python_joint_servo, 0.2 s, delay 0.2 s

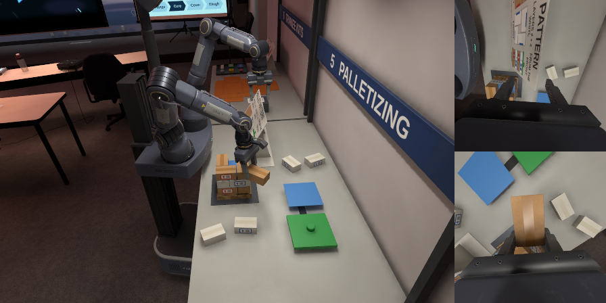R joints 35 21 34 115 -50 47 -126, 424 -285 197, 14 -6 -99, -41 -91 -1, 54. L joints -24 24 6 88 -20 79 -44, 435 75 362, 0 0 -100, 98 18 0, 66. Torso joints 582. Base. Camera 530 -1178 919, -18 80 -57, 98 17 -7
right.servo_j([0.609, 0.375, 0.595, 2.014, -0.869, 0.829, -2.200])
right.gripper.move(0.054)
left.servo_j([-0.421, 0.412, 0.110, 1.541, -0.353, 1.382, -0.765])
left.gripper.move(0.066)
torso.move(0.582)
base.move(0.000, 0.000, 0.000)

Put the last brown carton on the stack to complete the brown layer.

right.servo_j([0.525, 0.305, 0.730, 2.237, -0.903, 0.772, -2.200])
right.gripper.move(0.044)
left.servo_j([-0.420, 0.412, 0.110, 1.541, -0.353, 1.381, -0.766])
